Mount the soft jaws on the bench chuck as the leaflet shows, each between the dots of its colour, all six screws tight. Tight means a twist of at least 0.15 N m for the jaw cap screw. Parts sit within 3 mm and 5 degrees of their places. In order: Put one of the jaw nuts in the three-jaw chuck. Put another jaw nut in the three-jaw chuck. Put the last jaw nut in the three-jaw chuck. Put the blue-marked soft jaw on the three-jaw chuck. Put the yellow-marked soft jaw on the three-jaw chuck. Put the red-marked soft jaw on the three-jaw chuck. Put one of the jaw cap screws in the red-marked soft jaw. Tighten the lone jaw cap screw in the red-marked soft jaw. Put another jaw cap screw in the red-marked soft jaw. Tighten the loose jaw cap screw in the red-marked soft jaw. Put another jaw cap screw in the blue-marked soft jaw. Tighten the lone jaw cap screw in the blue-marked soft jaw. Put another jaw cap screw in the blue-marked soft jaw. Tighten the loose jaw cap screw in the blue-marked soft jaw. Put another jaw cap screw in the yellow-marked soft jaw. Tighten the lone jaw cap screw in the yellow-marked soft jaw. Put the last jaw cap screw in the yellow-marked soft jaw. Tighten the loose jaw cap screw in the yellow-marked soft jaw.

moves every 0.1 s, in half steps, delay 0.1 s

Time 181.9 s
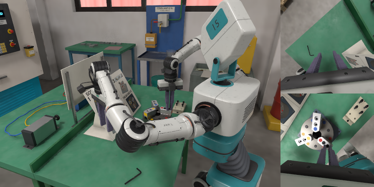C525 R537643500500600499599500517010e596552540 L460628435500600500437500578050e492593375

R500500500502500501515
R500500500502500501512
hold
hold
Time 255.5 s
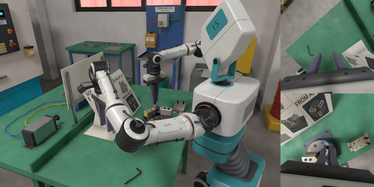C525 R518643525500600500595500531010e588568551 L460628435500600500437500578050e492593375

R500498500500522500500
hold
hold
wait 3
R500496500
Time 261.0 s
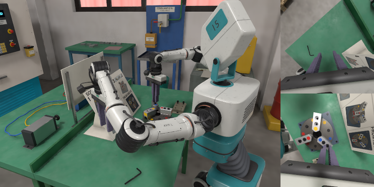C525 R519643526500600500436500577010e587580559 L460628435500600500437500578050e492594375

hold
hold
R499500502500474500500
R496500502500428500500
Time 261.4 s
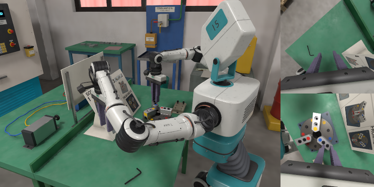C525 R519643526500600500436500577022e587580559 L460628435500600500437500578050e492594375

R493500503498396499500e491518504
R493500503500384500500
R493500500500384500500e491516499
R493500500500384500500
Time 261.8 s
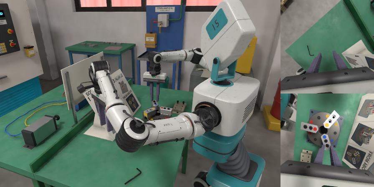C525 R518643527500600500400500508022e585585560 L460628435500600500437500578050e492594375

R491500499500384500500
R492500497502384501500e490512496
R494500494502392501500e493506496
R496500495500406500500e494508498
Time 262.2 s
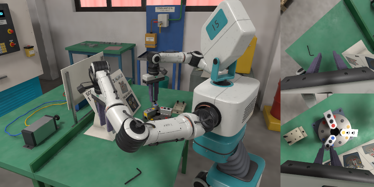C525 R516643526500600500423500437022e583588559 L460628435500600500437500578050e492594375

R498500496500434500477
R498500499500470500500
hold
hold
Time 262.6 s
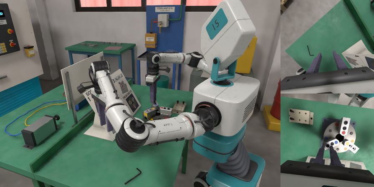C525 R516643526500600500463500407021e582589559 L460628435500600500437500578050e492593375

hold
hold
R502500501500524500500
R502500504500568500500
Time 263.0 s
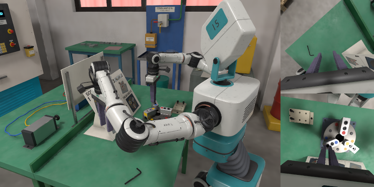C525 R516643526500600500460500408011e582589559 L460628435500600500437500578050e492593375

R504500505500598500500e511484502
R507500504500608500500
R507500504500608500500
R508500503500608500500e511484502
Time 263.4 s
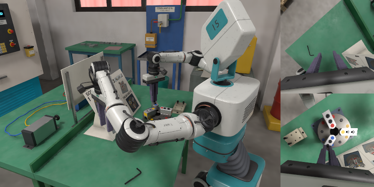C525 R517643527500600500409500458011e583587560 L460628435500600500437500578050e492594375

R507500500500610500500e510480499
R507500500501610498500
R507500497501608498500
R507500497500608500500e508478495
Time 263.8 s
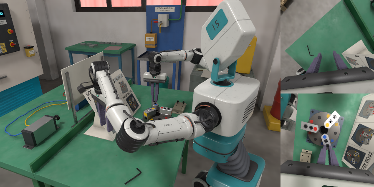C525 R519643527500600500407500538011e586584560 L460628435500600500437500578050e492594375

R505500496500584500515
R503500499500540500511
R500500500500510500500
R500500500
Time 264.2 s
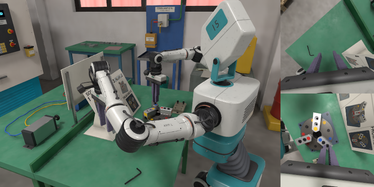C525 R519643526500600500436500577017e587580559 L460628435500600500437500578050e492594375

hold
hold
R499500502500474500500
R496500502500428500500
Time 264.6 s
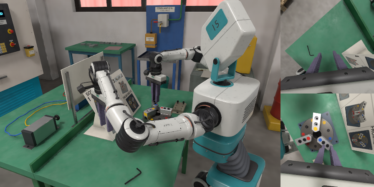C525 R519643526500600500434500575021e587580559 L460628435500600500437500578050e492594375

R493500503500396500500e492516502
R492500505500384500500
R492500502500384500500
R493502500500384500500e489514498
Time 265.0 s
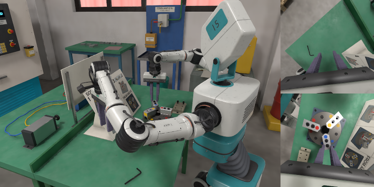C525 R518643527500600500400500508021e585584560 L460628435500600500437500578050e492594375

R492500497500384500500
R493498496502384501500
R493500496502392501500e492512497
R496500495500406500500e495506497
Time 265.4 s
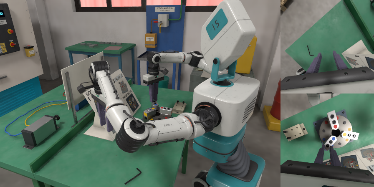C525 R516643526500600500430500429021e583588560 L460628435500600500437500578050e492594375

R498500496500434500478
R498500499500470500500
hold
hold
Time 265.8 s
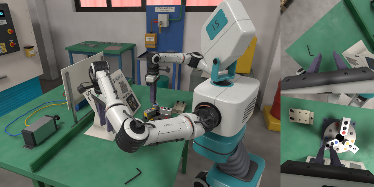C525 R516643526500600500463500407011e582589559 L460628435500600500437500578050e492594375

hold
hold
hold
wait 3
R500502500
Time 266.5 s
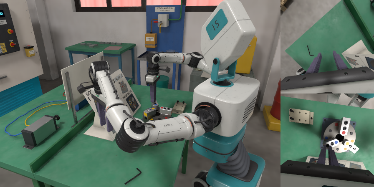C525 R516643526500600500462500407010e582589559 L460628435500600500437500578050e492594375

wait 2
R502502504500544500500
R504502505500590500500e510488504
R506502506500608500500
R507502504500608500500
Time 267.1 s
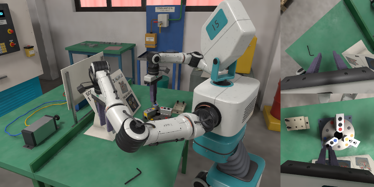C525 R516643526500600500434500425010e583588559 L460628435500600500437500578050e492594375

R508502503501608498500e509486501
R508502503501610498500e508480498
R507502500501610498500e510482499
R508502498500608500500
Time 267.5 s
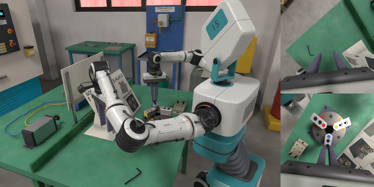C525 R518643527500600500400500497010e585585560 L460628435500600500437500578050e492594375

R507502497500608500500
R507502497501602498514e506480494
R504502498501564498512
R501502498500522500500
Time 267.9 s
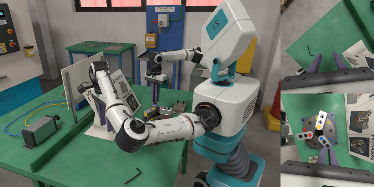C525 R519643526500600500429500570010e587581560 L460628435500600500437500578050e492594375

R500502500
hold
hold
R500500500500492500500
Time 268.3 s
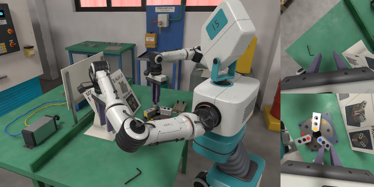C525 R519643526500600500436500577022e587581560 L460628435500600500437500578050e492594375

R496500502500452500500
R495500504500408500500e492516502
R493500503500388500500
R492498502500384500500e488518500
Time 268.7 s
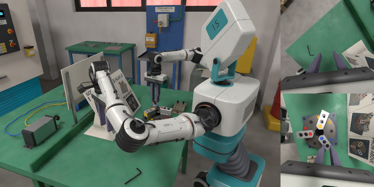C525 R519643527500600500408500540022e586584560 L460628435500600500437500578050e492594375

R492500502500384500500
R491500499500384500500e490512496
R492500497502384501500e490512496
R493500496502386501500e492512497
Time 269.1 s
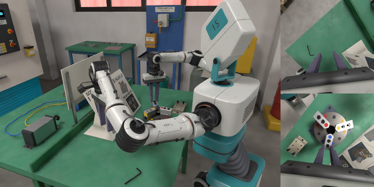C525 R517643527500600500406500465022e584587560 L460628435500600500437500578050e492594375

R496502495500398500500e492512497
R496500495500418500477
R497500498500452500500
R500500500
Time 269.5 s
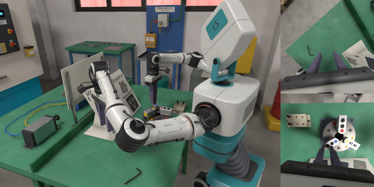C525 R516643526500600500456500410022e582589559 L460628435500600500437500578050e492594375

hold
hold
R500500500500500500500
R502500501500508500500
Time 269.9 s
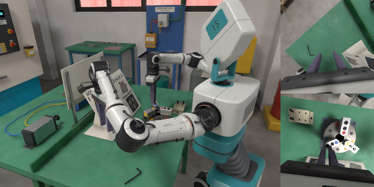C525 R516643526500600500462500407011e582590559 L460628435500600500437500578050e492594375

R502500504500546500500
R504500505500586500500e508486503
R506500506500604500500
R507500504500608500500
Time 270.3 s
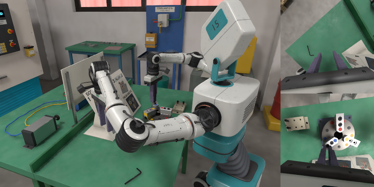C525 R516643526500600500434500425011e583588560 L460628435500600500437500578050e492594375

R508500503501608498500e509486501
R508500503501608498500e508480498
R507500500500610500500e510480499
R508500498500610500500
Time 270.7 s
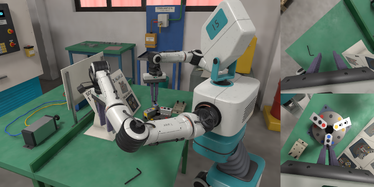C525 R518643527500600500400500507011e585584560 L460628435500600500437500578050e492594375

R507498497500608500500
R507498497501600498515e506480494
R504498498500564500511
hold
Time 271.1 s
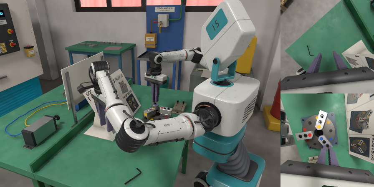C525 R519643526500600500428500570011e587582560 L460628435500600500437500578050e492594375

hold
R500500500
hold
R500502500500492500500
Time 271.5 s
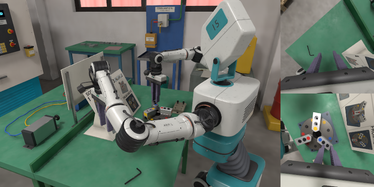C525 R519643526499600500436500577022e587581560 L460628435500600500437500578050e492593375

R497500501500452500500
R493500503500408500500e493512500
R492500505501388498500
R493500503501384498500
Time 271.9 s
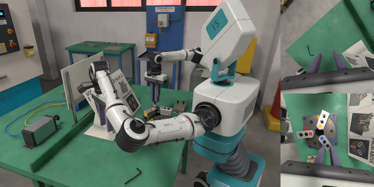C525 R519643527500600500408500540022e585584560 L460628435500600500437500578050e492594375

R493500500500384500500e490518501
R491500499499384502500
R492500497500384500500
R493502496500388500500e490514496
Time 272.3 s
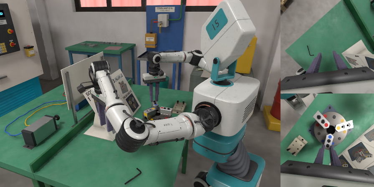C525 R517643527500600500406500465022e584587560 L460628435500600500437500578050e492593375

R494500494500400500500e495508497
R496500495500416500478e497506498
R499500497500452500500
R500500500500484500500
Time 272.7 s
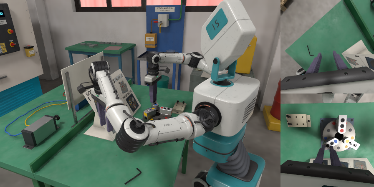C525 R516643526500600500456500410022e582589559 L460628435500600500437500578050e492593375

hold
hold
hold
R499500502500508500500
R502500504500546500500
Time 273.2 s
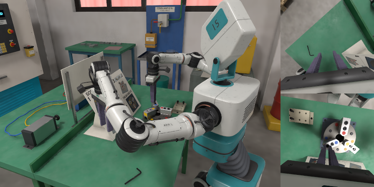C525 R516643526501600500463500407011e582589559 L460628435500600500437500578050e492593375

R503500507502588501500
R506500506502606501500e511482502
R506500506500608500500e511480502
R507500504500608500500e509484501
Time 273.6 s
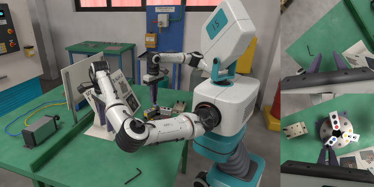C525 R517643526500600500420500440011e583588560 L460628435500600500437500578050e492594375

R508500503501608498500e509486501
R509500501501608498500e507484500
R507500500501608498500e508482498
R507500497501610498500
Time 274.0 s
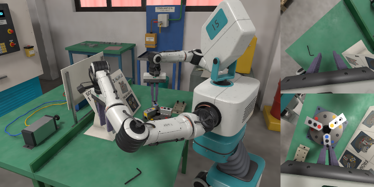C525 R518643527500600500402500518010e585584560 L460628435500600500437500578050e492593375

R507500497501602498514
R504500498500564500512e505484496
hold
hold
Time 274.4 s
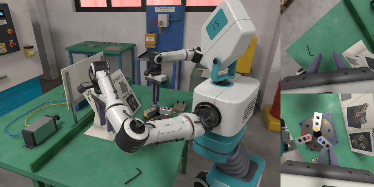C525 R519643526500600500435500576014e587581560 L460628435500600500437500578050e492594375

R500502500500492500500
R499502502500456500500
R495502504500418500500
R492504505500402500500e492518502
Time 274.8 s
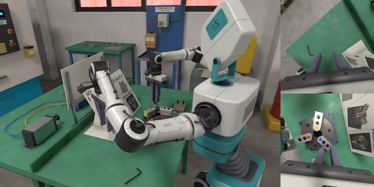C525 R519643526500600500426500567022e587582560 L460628435500600500437500578050e492594375

R492504502500400500500e491514499
R493506500500410500500
R496506500500426500478
R498506499500458500500
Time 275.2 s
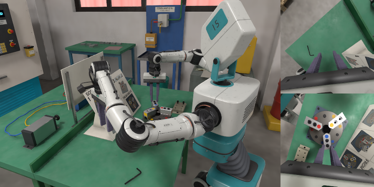C525 R518643527500600500400500502022e585585560 L460628435500600500437500578050e492594375

R500506500500486500500
R500506500
hold
hold
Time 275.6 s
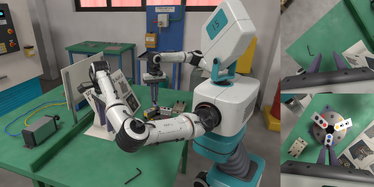C525 R517643527500600500402500482011e584587560 L460628435500600500437500578050e492594375

hold
hold
R504506500500546500500e504492500
R507508500500584500500
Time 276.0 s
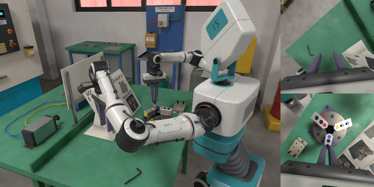C525 R517643527500600500401500486011e584587560 L460628435500600500437500578050e492594375

R506508499500564500500
R503508499499526497500
hold
hold
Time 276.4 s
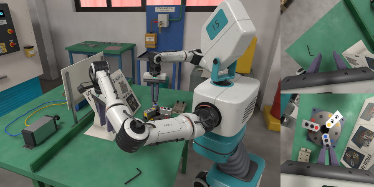C525 R518643527500600500402500522012e585585560 L460628435500600500437500578050e492594375

R500500500500500500500
hold
hold
hold
R500500500500500500514
R500500500500500500512
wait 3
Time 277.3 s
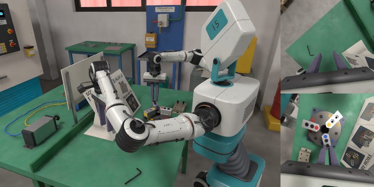C525 R518643527500600500402500522018e585585560 L460628435500600500437500578050e492594375

hold
hold
hold
R500488500500502500500
R505476503
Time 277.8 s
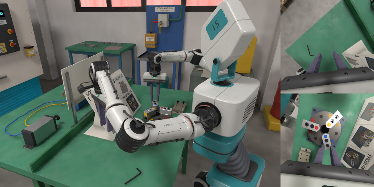C525 R518643527500600500402500522024e585585560 L460628435500600500437500578050e492594375

R525470521500496500500
R549472543500492500500
R565484558500488500500
R572496565500484500500e577504551
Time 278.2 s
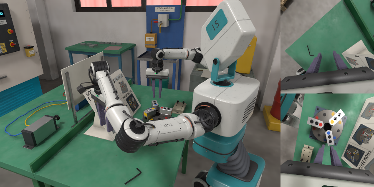C525 R524638532500600500402500520024e591583564 L460628435500600500437500578050e492594375

R574510566498482499500e580510549
R575520564499480497500
R572534562501480498500
R567540562501480498500
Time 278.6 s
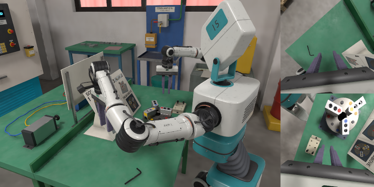C525 R540639546500600500400500506024e608586575 L460628435500600500437500578050e492594375

R567548559501480498500
R563554557498482499500e576534522
R558560551498484499500e569532515
R549560543501486498500
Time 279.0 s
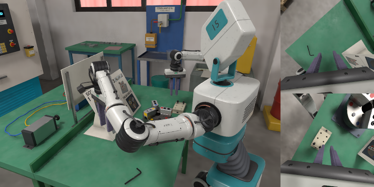C525 R554650559500600500400500492024e625594582 L460628435500600500437500578050e492594375

R532556528501492498500
R515548514500496500500
R506536506
R502524501
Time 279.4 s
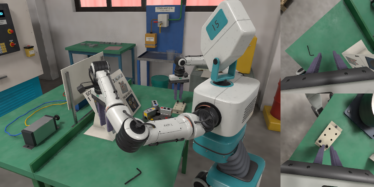C525 R561662566500600500401500484024e634601584 L460628435500600500437500578050e492594375

hold
hold
R500500500
R500500500500500500476
hold
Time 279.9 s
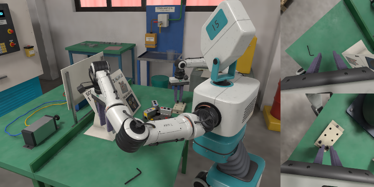C525 R562665566500600500401500484024e635602584 L460628435500600500437500578050e492594375

hold
hold
hold
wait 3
R500484500
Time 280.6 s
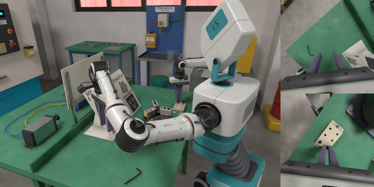C525 R562665566500600500401500484011e635602584 L460628435500600500437500578050e492594375

R500464500
R498440496500492500500
R492422490500482500500e485462493
R481412478500472500500
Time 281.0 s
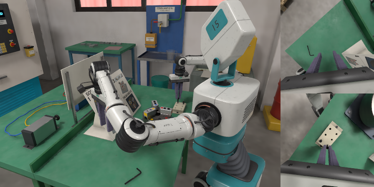C525 R561657566500600500402500482011e634599584 L460628435500600500437500578050e492594375

R470412465501462498500
R461424449501456498500
R452438438500452500500
R444452428499448502500e430456472
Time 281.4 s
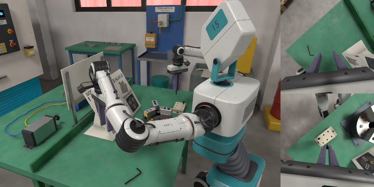C525 R556639558500600500410501456011e625590581 L460628435500600500437500578050e492594375

R440462424499446502500e433448464
R439470421500444500500e426460460
R437476420500444500500
R436480419499444502500
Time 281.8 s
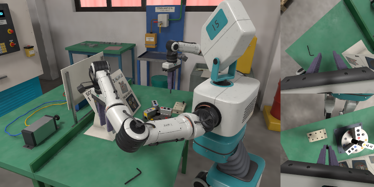C525 R543630542501600500435501424011e608581573 L460628435500600500437500578050e492594375

R436484419499444502500
R436488419499446502500e427492444
R436494419499448502500e430492439
R436498419499452502500e431498433
